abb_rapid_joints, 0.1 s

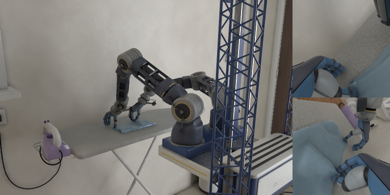R joints 33 86 74 79 -54 44 -52, 788 0 897, 6 3 -100, 17 98 4, 0, tips 13 36 102, 17 48 104, 3 48 104, -11 46 102. L joints 21 53 23 103 35 -21 -47, 804 167 896, 10 1 -99, -99 -8 -10, 46, tips 13 -10 105, 17 -69 106, 3 -69 105, -10 -69 102. Torso joints 600. Camera -619 1012 1498, 76 -60 -25, -62 -79 0
T_ROB_R: MoveAbsJ [33.1,85.6,74.4,79.0,-54.3,44.4,-51.5], vmax, fine, tool0;
T_ROB_R: g_MoveTo 0.0;
T_ROB_R: Set_thumb [13.4,35.7,101.7];
T_ROB_R: Set_index [17.1,47.9,104.1];
T_ROB_R: Set_middle [3.3,47.7,104.2];
T_ROB_R: Set_ring [-10.6,46.1,101.9];
T_ROB_L: MoveAbsJ [21.2,53.0,23.2,103.0,34.6,-21.3,-47.0], vmax, fine, tool0;
T_ROB_L: g_MoveTo 46.2;
T_ROB_L: Set_thumb [12.6,-10.0,104.5];
T_ROB_L: Set_index [17.4,-68.7,105.5];
T_ROB_L: Set_middle [3.1,-68.9,105.3];
T_ROB_L: Set_ring [-10.4,-69.0,102.1];
Set_torso [600.4];

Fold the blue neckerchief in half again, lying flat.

T_ROB_R: Set_thumb [13.5,38.2,100.7];
T_ROB_R: Set_index [17.1,45.0,103.2];
T_ROB_R: Set_middle [3.3,47.1,104.2];
T_ROB_R: Set_ring [-10.6,45.5,101.9];
T_ROB_L: MoveAbsJ [21.5,53.3,23.4,103.1,34.2,-21.7,-46.9], vmax, fine, tool0;
T_ROB_L: g_MoveTo 47.9;
T_ROB_L: Set_thumb [12.4,-8.4,104.6];
T_ROB_L: Set_index [17.3,-68.9,105.5];
T_ROB_L: Set_middle [3.2,-69.1,105.3];
T_ROB_L: Set_ring [-10.4,-69.2,102.2];
